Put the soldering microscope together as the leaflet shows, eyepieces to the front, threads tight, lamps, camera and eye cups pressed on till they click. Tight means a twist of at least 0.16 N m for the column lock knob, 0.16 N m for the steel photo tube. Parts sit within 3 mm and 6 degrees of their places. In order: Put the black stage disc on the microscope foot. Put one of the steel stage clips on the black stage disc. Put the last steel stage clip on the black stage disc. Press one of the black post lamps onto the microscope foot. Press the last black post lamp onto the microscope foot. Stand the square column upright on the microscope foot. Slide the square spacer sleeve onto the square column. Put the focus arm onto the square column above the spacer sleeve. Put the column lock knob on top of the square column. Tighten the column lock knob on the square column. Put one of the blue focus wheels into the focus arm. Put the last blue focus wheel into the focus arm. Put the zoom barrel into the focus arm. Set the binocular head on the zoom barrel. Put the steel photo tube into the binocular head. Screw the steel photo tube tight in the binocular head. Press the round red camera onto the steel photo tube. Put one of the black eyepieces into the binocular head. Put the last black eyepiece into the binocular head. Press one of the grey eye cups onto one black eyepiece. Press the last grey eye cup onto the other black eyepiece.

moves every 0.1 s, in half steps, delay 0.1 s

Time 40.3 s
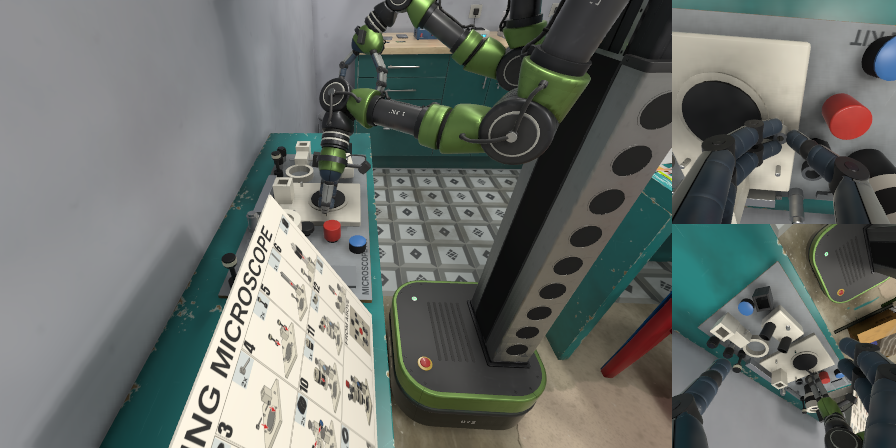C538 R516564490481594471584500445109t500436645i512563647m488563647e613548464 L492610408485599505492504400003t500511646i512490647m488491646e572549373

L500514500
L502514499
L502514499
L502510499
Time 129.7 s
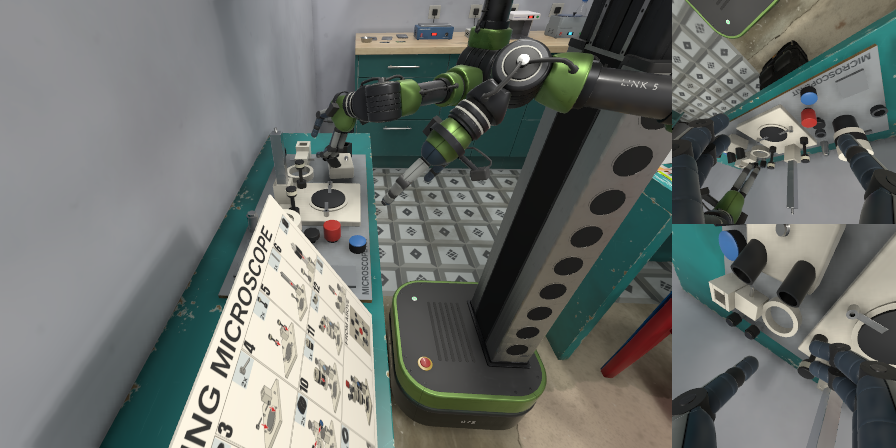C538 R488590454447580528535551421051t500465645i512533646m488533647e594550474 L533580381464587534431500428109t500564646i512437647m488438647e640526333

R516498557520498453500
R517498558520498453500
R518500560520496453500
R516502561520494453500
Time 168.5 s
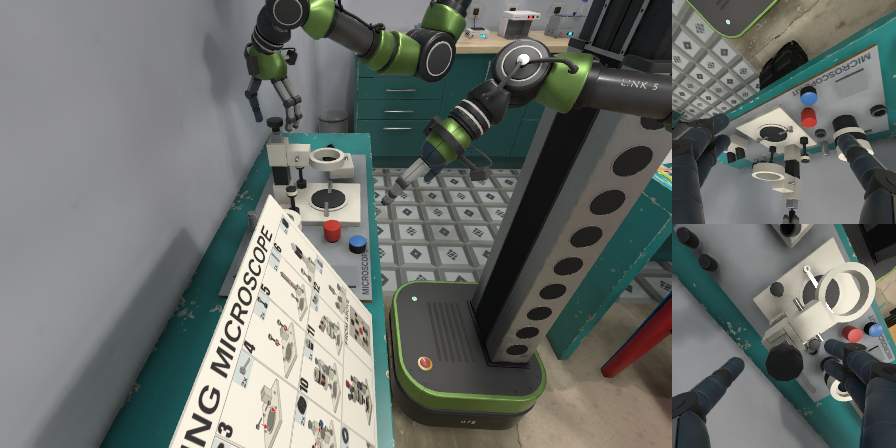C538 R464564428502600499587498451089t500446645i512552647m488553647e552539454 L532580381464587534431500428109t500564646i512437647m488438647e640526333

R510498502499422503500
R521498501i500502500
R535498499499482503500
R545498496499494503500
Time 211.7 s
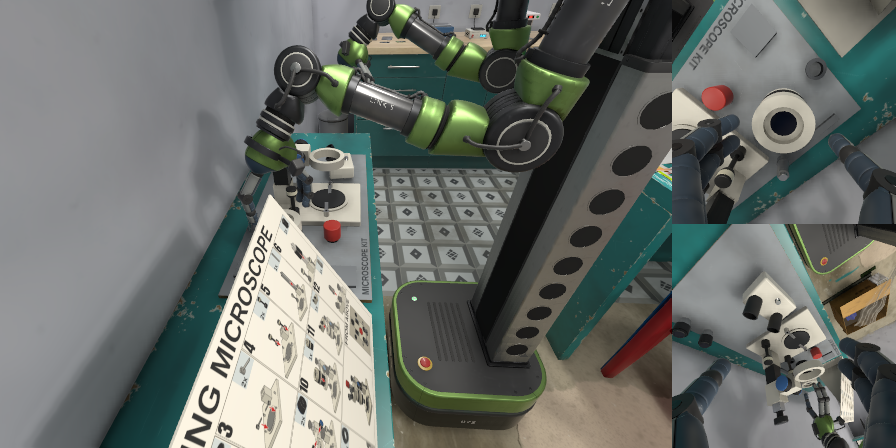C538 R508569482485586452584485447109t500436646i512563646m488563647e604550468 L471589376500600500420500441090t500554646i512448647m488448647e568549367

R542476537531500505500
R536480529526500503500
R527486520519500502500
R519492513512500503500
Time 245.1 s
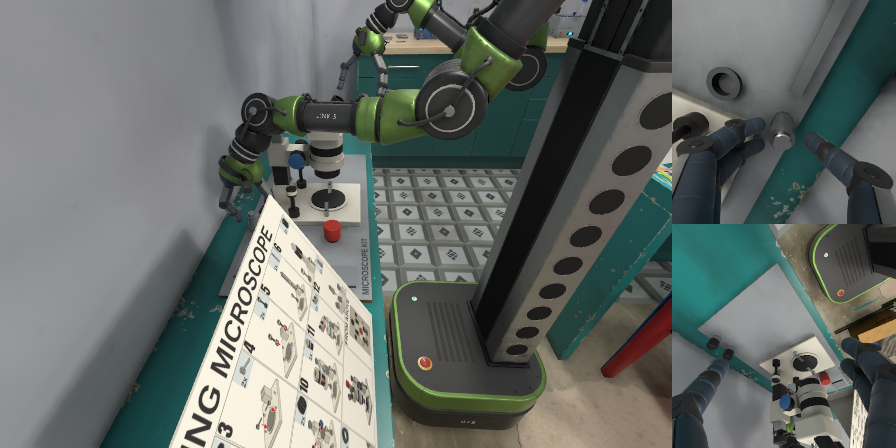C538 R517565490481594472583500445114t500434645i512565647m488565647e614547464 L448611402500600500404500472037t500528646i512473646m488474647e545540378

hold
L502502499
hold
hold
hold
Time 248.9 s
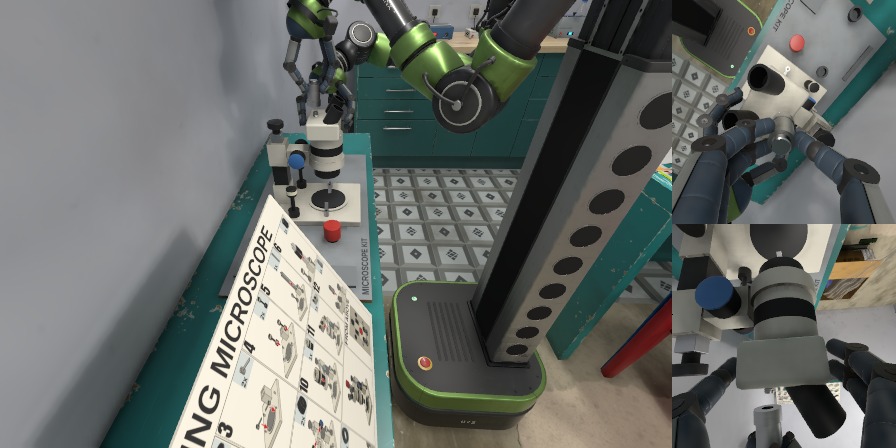C538 R492567432494557418600502494084t500449645i512550647m488550647e599550473 L487546426498600500410498456016t500517645i512483647m488484647e556542388

hold
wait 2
Rt500504500i500496500m500496500
Rt500512500i500489500m500488500
Rt500512500i500488500m500488500
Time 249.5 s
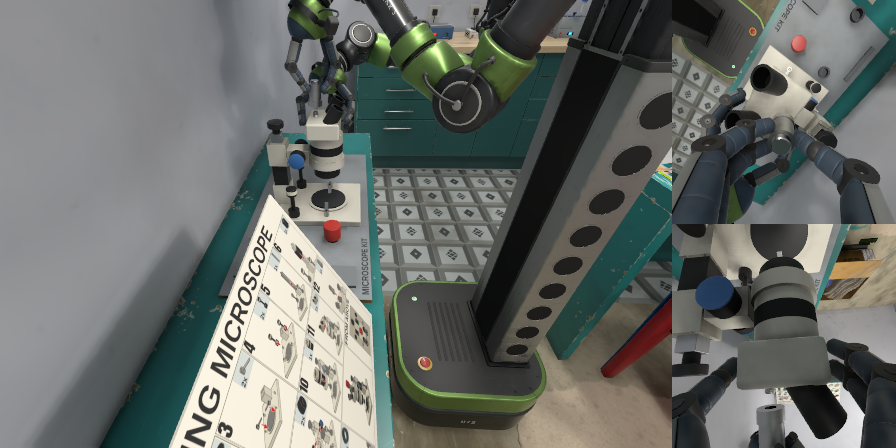C538 R492567432494557418600502494083t500450645i512550647m488549647e599550473 L487546426498600500410498455016t500517645i512483647m488484647e556542388

Rt500511500i500488500m500489500
Ri500496500m500495500
Rt500521496i500486498m500485498
Rt500533492i500477496m500476496
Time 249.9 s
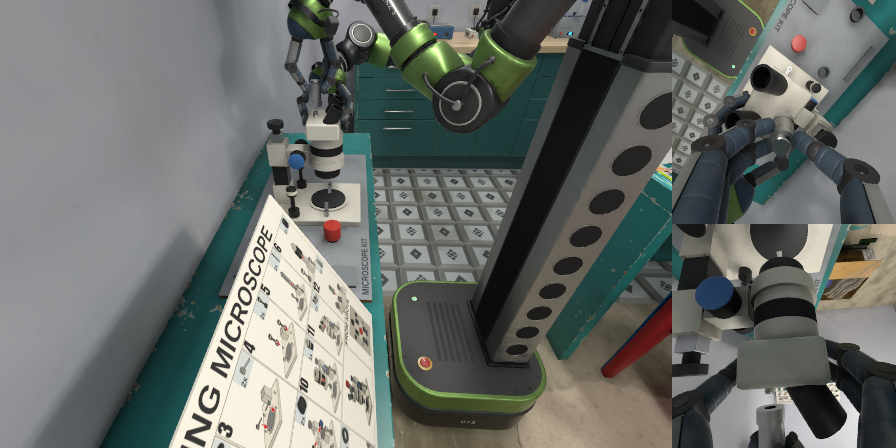C538 R492567432494557418600502494068t500457646i512542647m488542647e599550473 L487546426498600500410498455016t500517645i512483647m488484647e556542388

Rt500533491i500475495m500474495
Rt500534490i500472494m500471494
R504502498
R505504497500500500500
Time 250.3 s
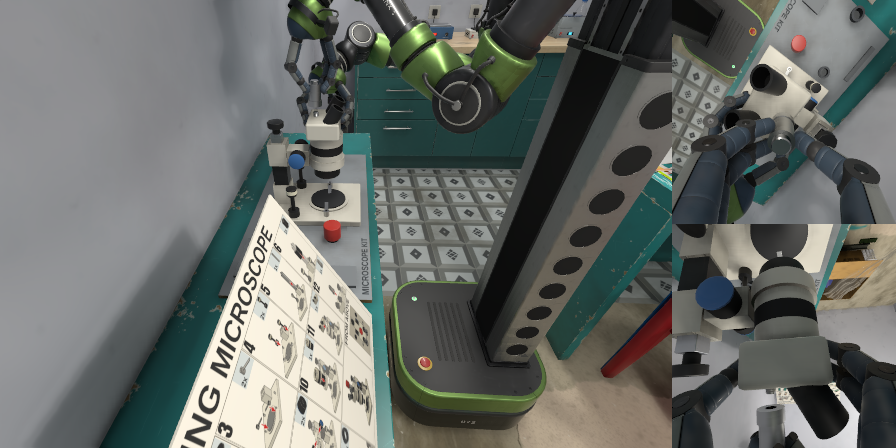C538 R492567432494557418600502494065t500460645i512542647m488542647e599550473 L487546426498600500410498455016t500517645i512483647m488484647e556542388

R505508497t500533491
R506510499
R506510499502500499500
hold
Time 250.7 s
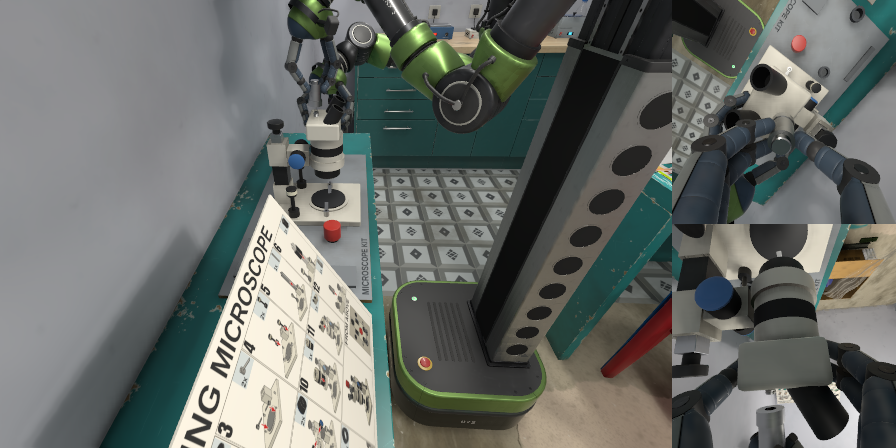C538 R492567432493557418600502493065t500459645i512542647m488542646e599550473 L487546426498600500410498456016t500517645i512483647m488484647e556542388

R504508498
hold
hold
hold
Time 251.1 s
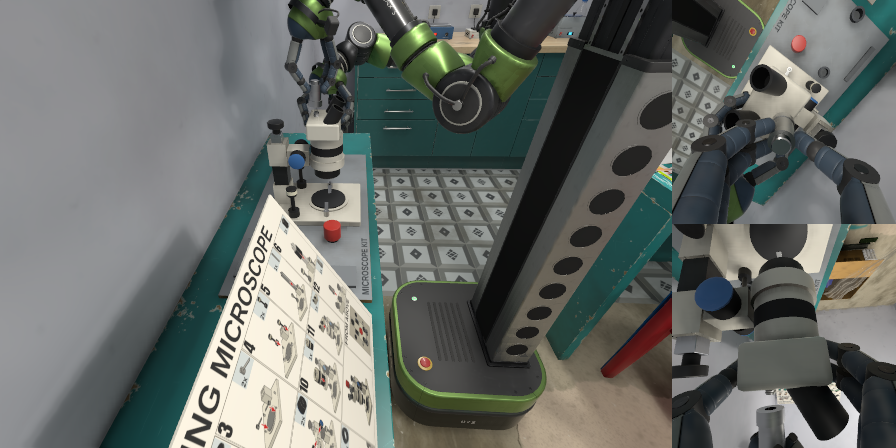C538 R493567432493557418600502493065t500459645i512542647m488541646e599550473 L487546426498600500410498455016t500517645i512483647m488484647e556542388

L502504499502500499500
L502510499
L504514498504500498500
L504514498504500498500
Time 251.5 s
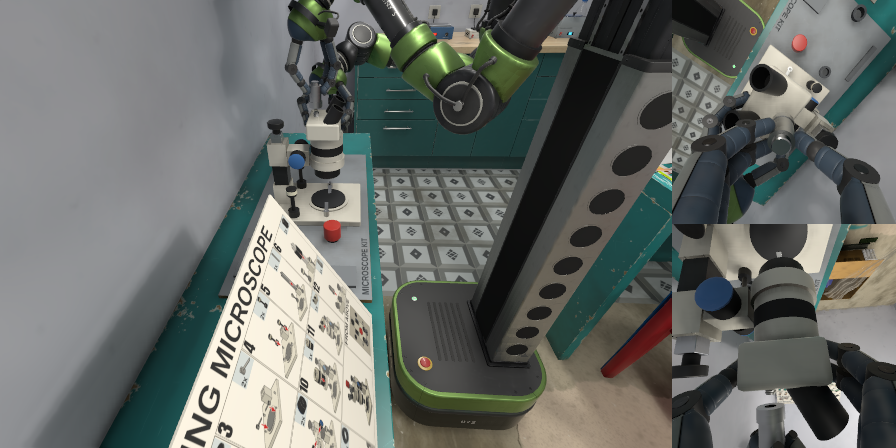C538 R493567432493557418600502493065t500459645i512542647m488541646e599550473 L487547426498600500410499455016t500517645i512483647m488484647e557543388

L502516499504500498500
L502516499
L502516499
L502514499
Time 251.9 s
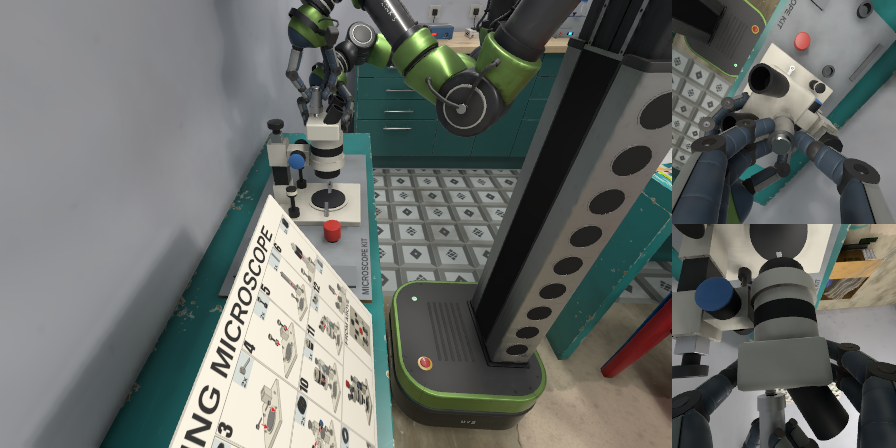C538 R493567432493557418600502493065t500459645i512542647m488541646e599550473 L488550426499600502410500455016t500517645i512483647m488484647e558543387

L502512499
L502508499500506500500
L502506499500530500500
L502506499500558500500
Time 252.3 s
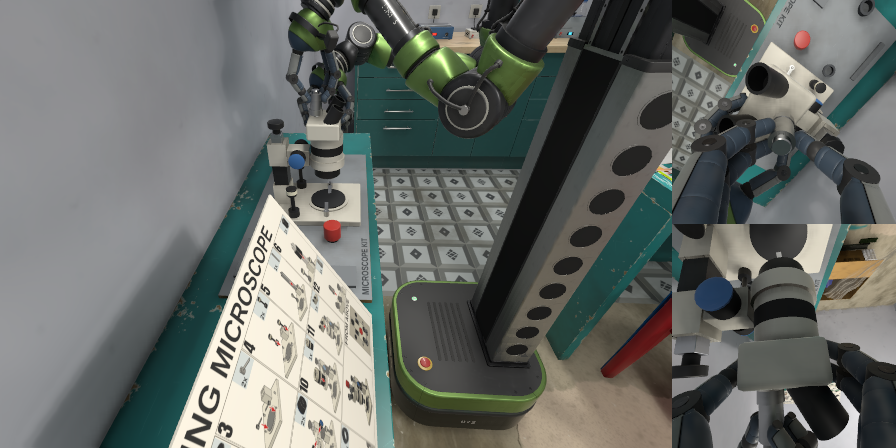C538 R493567432493557418600502493065t500459645i512542647m488541646e599550473 L488551426499600502410500457016t500517645i512483646m488484646e558544386

L502506499501580502500
L500506500501590502500
L502506499499594503500
L500504500499590503500
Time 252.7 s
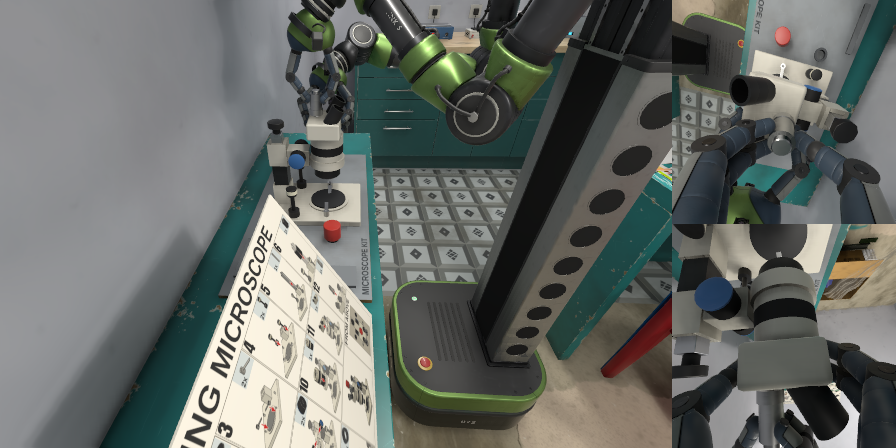C538 R493567432493557418600502493065t500459645i512542647m488541646e599550473 L488551426500600502400500496016t500517645i512483646m488484646e560545383

L502504499499568503500
L502504499501540502500
hold
hold
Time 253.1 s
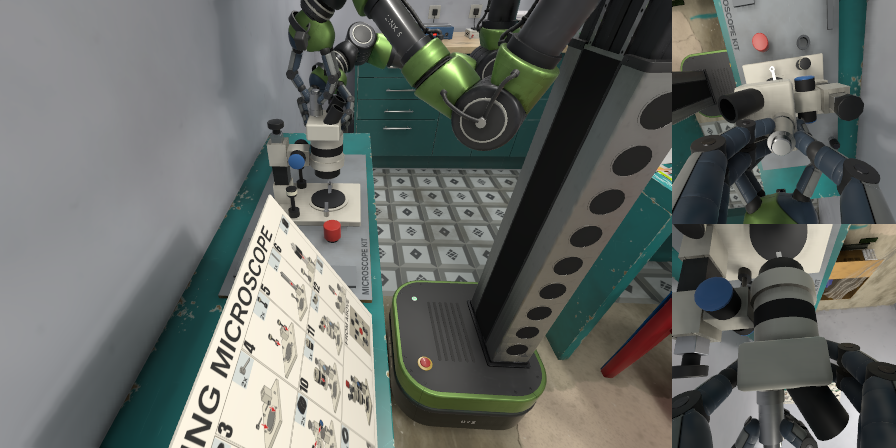C538 R493567432493557418600502493065t500459645i512542647m488541646e599550473 L488551426499600502405499530016t500517645i512483646m488484646e562546380

hold
hold
hold
L502502499t500492497i500507498m500508497
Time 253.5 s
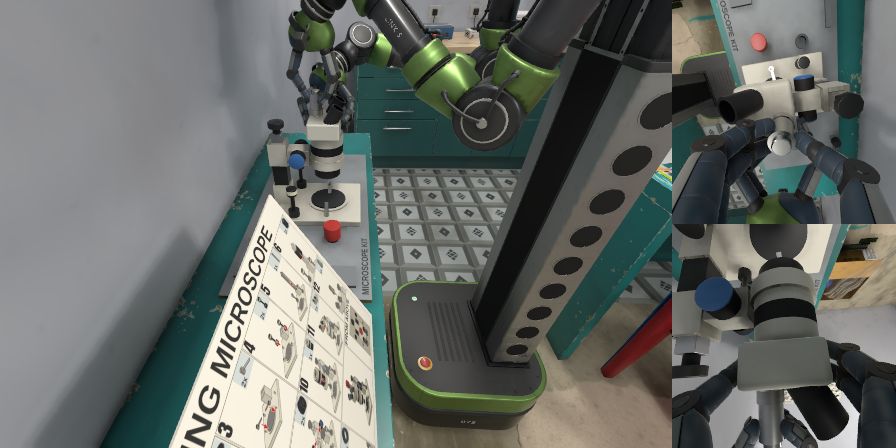C538 R493567432493557418600502493065t500459645i512542647m488541646e599550473 L488551426499600502405499532016t500517645i512483646m488484646e562546379

L502500499t500497499i500502499m500503499
L502498499t500501500i500499500m500499500
L502496499t500502500i500498500m500498500
L504484498t500503500i500497500m500497500
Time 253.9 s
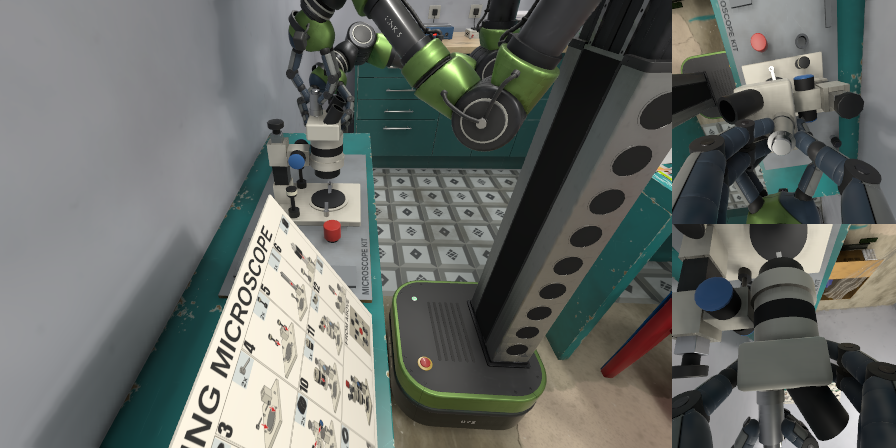C538 R493567432493557418600502493065t500459645i512542647m488541646e599550473 L488551426499600502405499532019t500518645i512482646m488483646e562546380

L504470498500496500500t500504500i500496500m500496500
L502470499500472500500t500506500i500495500m500494500
L501480502500444500500
L503492501501420497500
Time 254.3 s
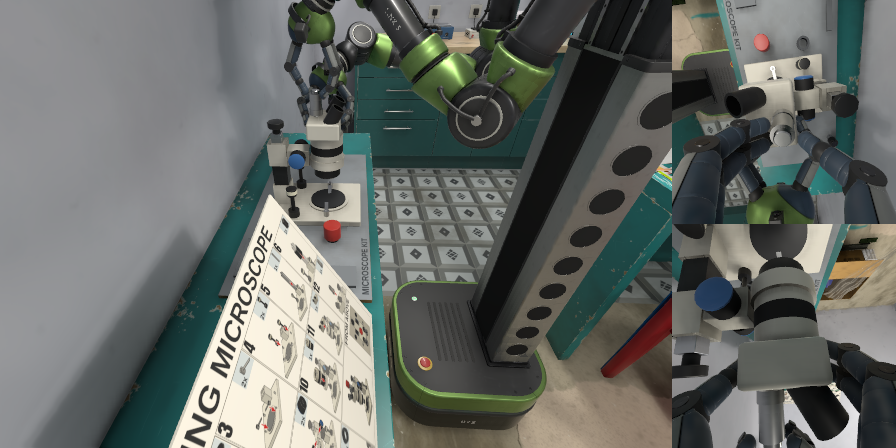C538 R493567432493557418600502493065t500459645i512542647m488541646e599550473 L488548426499600502403499525029t500524645i512477646m488478646e560546381

L502496499501414497500m500498500
L500496500500434500500
hold
hold
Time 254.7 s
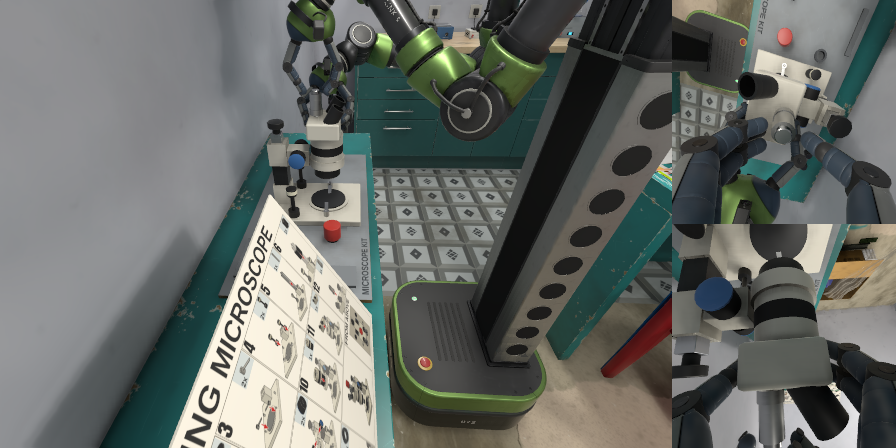C538 R493567432494557418600502493065t500459645i512542647m488541646e599550473 L488547427500600502401500484033t500526645i512476646m488475646e559544385

hold
hold
hold
L508500498t500505500i500495500m500495500
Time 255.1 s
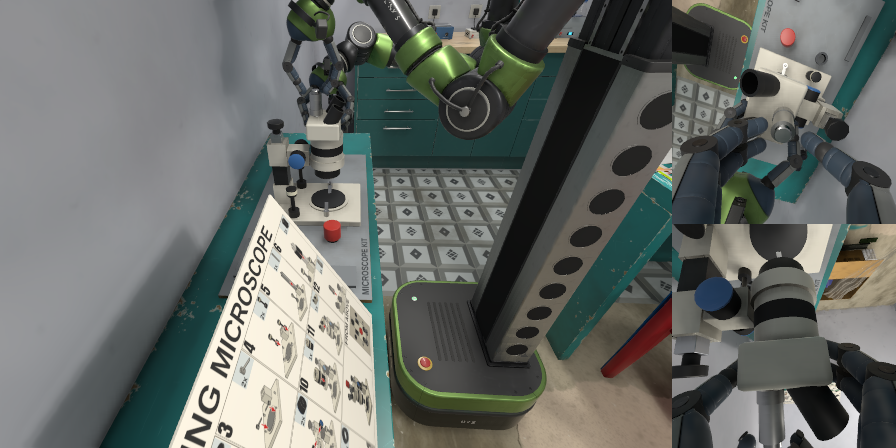C538 R493567432493557418600502493065t500459645i512542647m488541646e599550473 L488547427499600502402499480033t500526645i512476646m488475646e558544385

L515502499t500513500i500487500m500487500
L528500502499500498500t500521500i500479500m500480500
L537498504t500525500i500474500m500475500
L543496506497500499500t500527500i500473500m500473500
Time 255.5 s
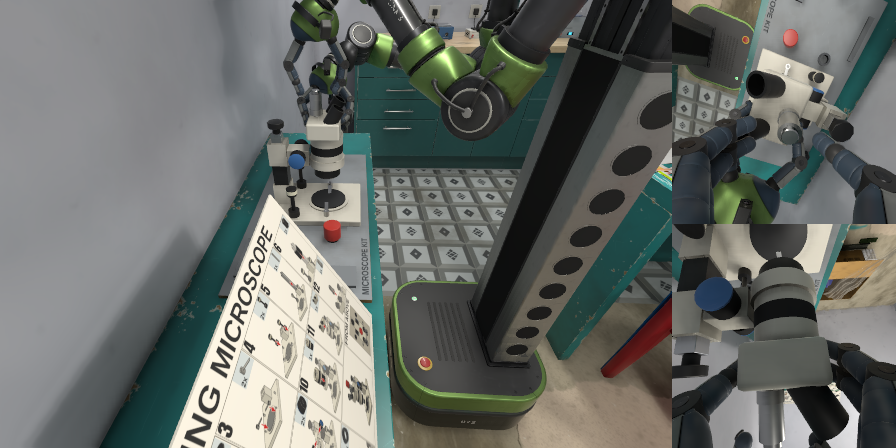C538 R493567432494557418600502493065t500459645i512542647m488541646e599550473 L490547427499600502402500480064t500542645i512460647m488460647e559544385

L545498505
L540508505497500499500
L530516503t500503500
L519520502
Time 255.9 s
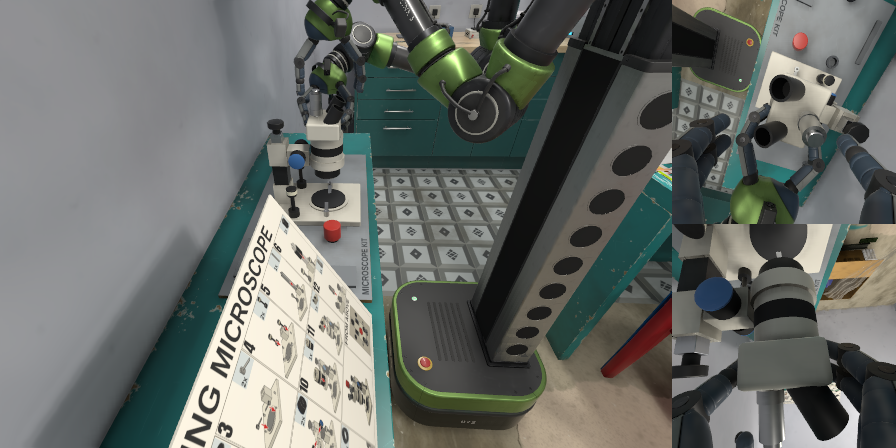C538 R493567432493557418600502493065t500459645i512542647m488541646e599550473 L497548428500600501402500481108t500564645i512438647m488438647e562545385

L512522501
L514516502i500499500
L522508505
L520502510
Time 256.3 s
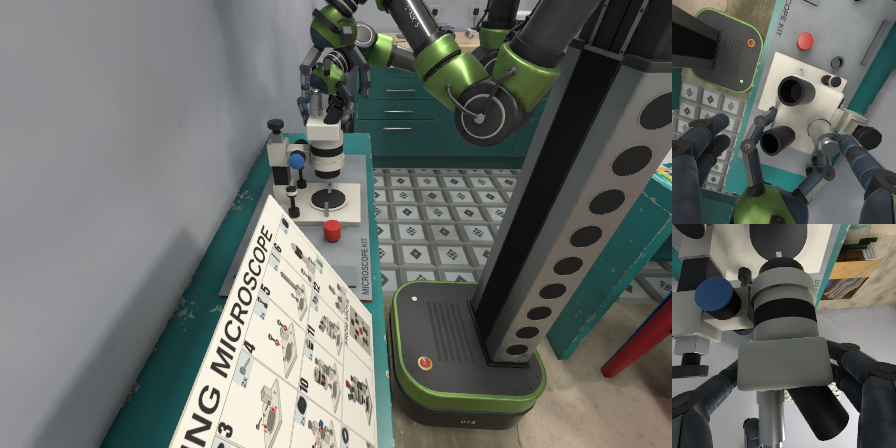C538 R493567432494557418600502493065t500459645i512542647m488541646e599550473 L499551428500600500402500480110t500565645i512437647m488438647e565546383

L514502515
L511502519t500495501
L510502522t500493502
L514500520t500492502
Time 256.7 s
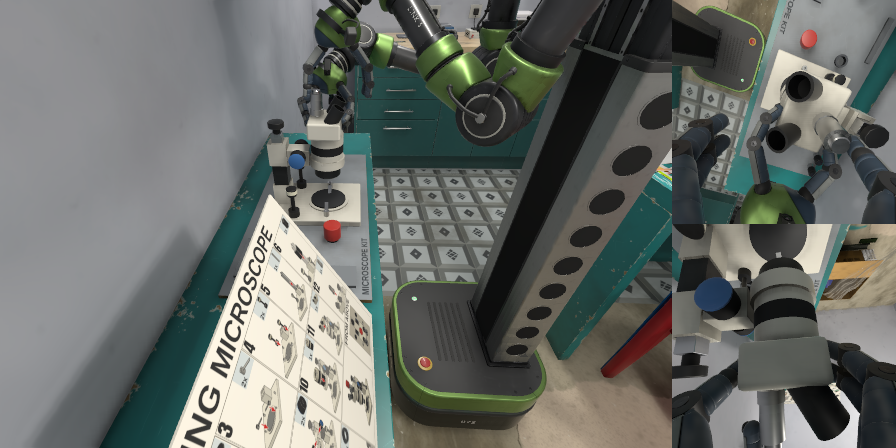C538 R493567432494557418600502493065t500459645i512542646m488542646e599550473 L500551431500600500402500480115t500570644i512437647m488438647e566546383

L519500517t500490503
L525500510t500489503
L528500502t500488503
L528500493
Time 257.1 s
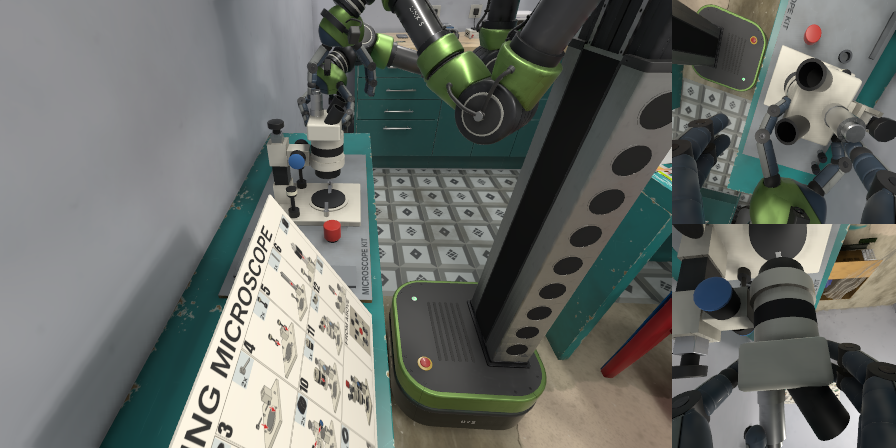C538 R493567432494557418600502494065t500459645i512542646m488542646e599550473 L503551434500600500402500481113t500568645i512437647m488438647e566546385

L526500485t500490502
L520502477
L516502473t500498500
L509502472t500501500
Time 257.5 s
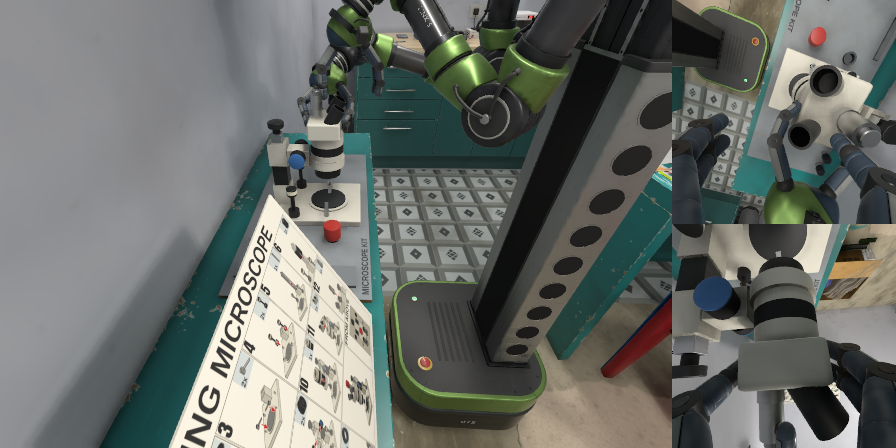C538 R493567431494557418600502494065t500459645i512542646m488542646e599550473 L506551432500600500402500482101t500556647i512437647m488438647e568547383

L504500471t500504499
L497498475t500506499
L491498476t500508498
L484498481t500510498
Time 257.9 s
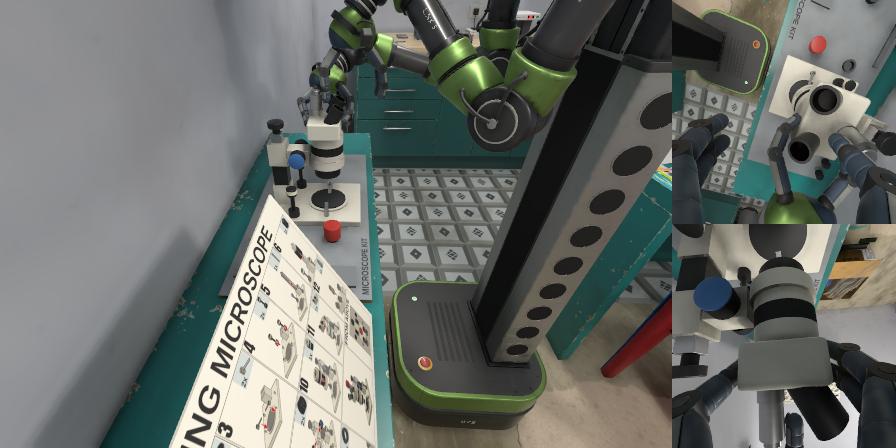C538 R493567431494557418600502494065t500459645i512542646m488542646e599550473 L507551428500600500402500481101t500555647i512437647m488438647e570548380

L479498483t500512497
L475498490t500514497
L472500498t500516496
L475498508t500516496
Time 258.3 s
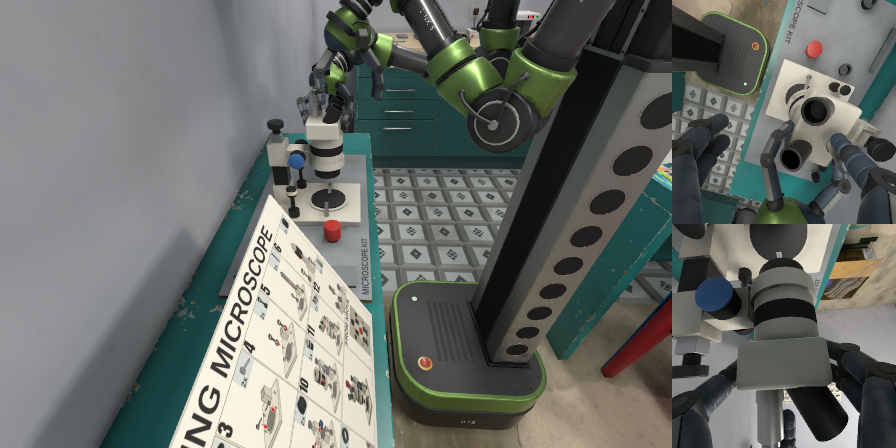C538 R492567432493557418600501493065t500459645i512541646m488541646e598550473 L505551425501600500402501480103t500558647i512437647m488438647e569548380

L478498515t500514496
L485498520
L491498522t500503499
L494498520t500499501
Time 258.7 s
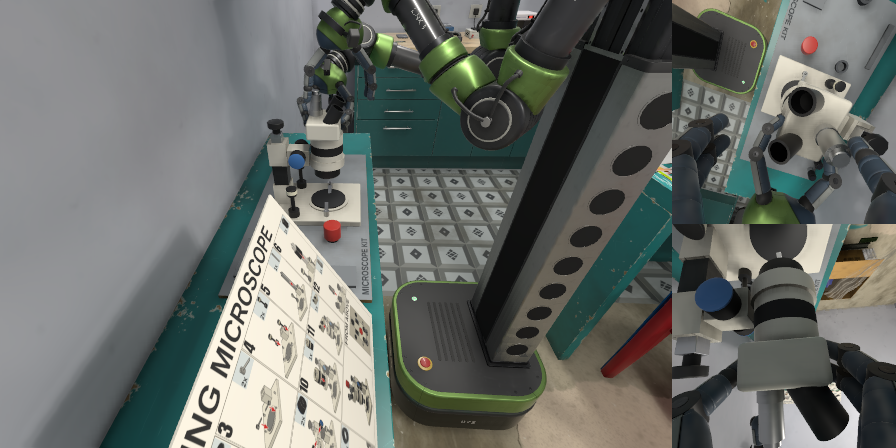C538 R492567432493557418600502493065t500459645i512541646m488541646e599550473 L501551427500600500402500480119t500574642i512437647m488438647e567547381

L496498520t500496502
L501500520t500494503
L505500520t500492503
L513502518t500491503
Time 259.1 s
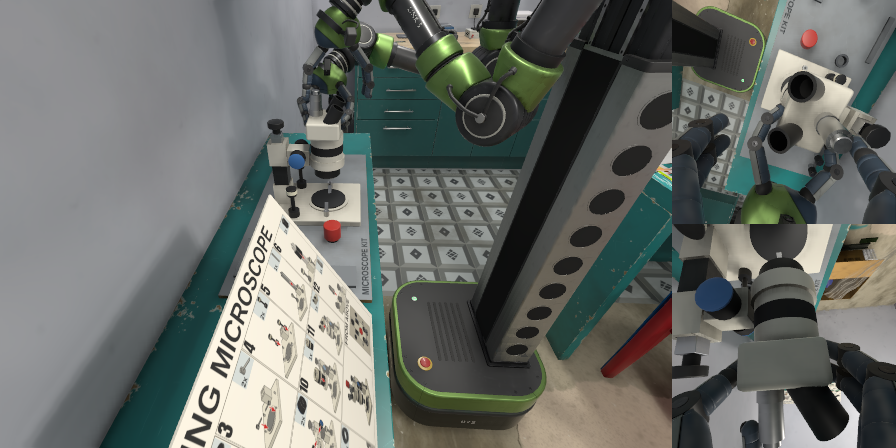C538 R493567432493557418600502493065t500459645i512541646m488541646e599550473 L500551431500600500402500480118t500572643i512437647m488438647e566546383

L518502516t500490503
L524500508t500489503
L525500501t500488503
L521498499t500488502
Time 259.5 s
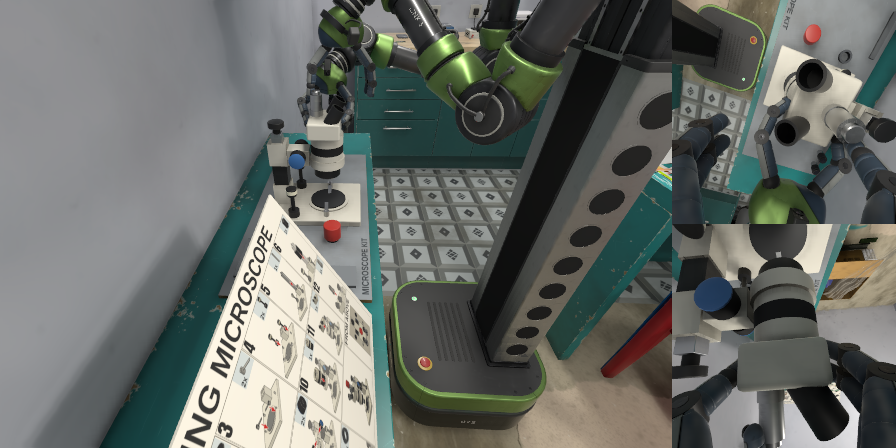C538 R493567432494557418600502494065t500459645i512542646m488541646e599550473 L502551433500600500402500481115t500569645i512437647m488438647e566546384

L515500495t500489502
Lt500491501
hold
Lt500498500
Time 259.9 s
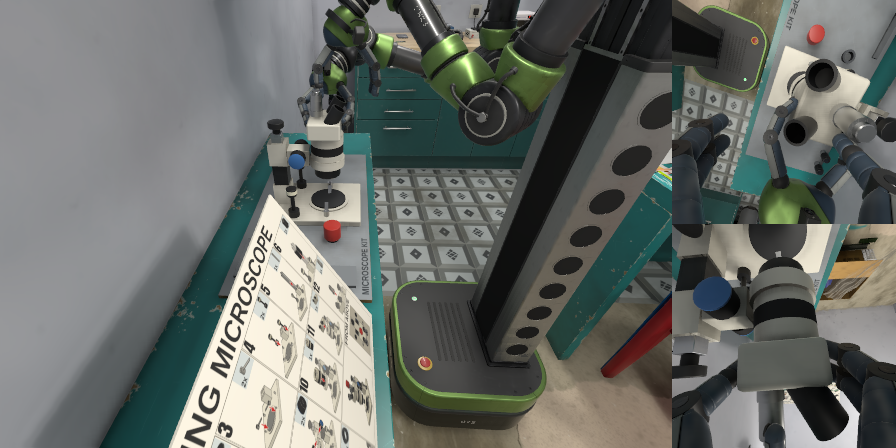C538 R493567431494557418600502494065t500459645i512541646m488541646e599550473 L505551434500600500402500482104t500558646i512437647m488438647e567546384

Lt500501500
Lt500503500
L502500495t500505500
L506500490t500505500
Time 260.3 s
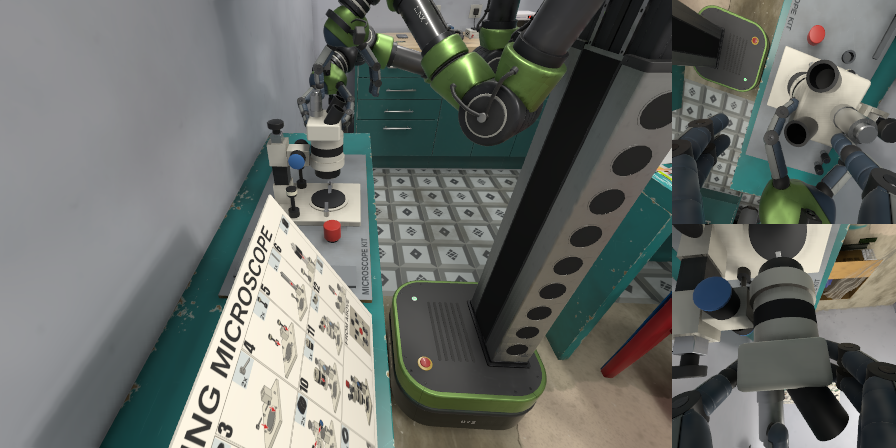C538 R493567431494557418600502494065t500459645i512541646m488541646e599550473 L505551433500600500402500481103t500558647i512437647m488438647e567546384

L513500485t500506499
L517500479t500506499
L517500474t500506498
L511500468t500506498
